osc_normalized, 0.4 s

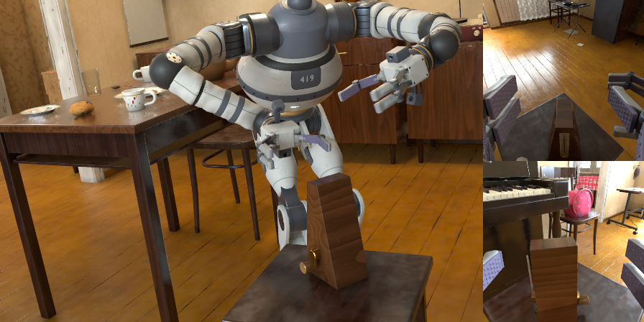R 546 -200 724, 99 2 -12, 2 -100 0, 120. L 624 -91 836, 20 -93 -29, -98 -21 0, 96. Camera 1646 -574 1063, -94 21 -28, 25 96 -13

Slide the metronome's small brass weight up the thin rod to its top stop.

[-0.002, -0.001, -0.245, 0.006, 0.020, -0.001, -1.00, -0.001, 0.000, -0.250, 0.000, 0.000, 0.000, -0.61]
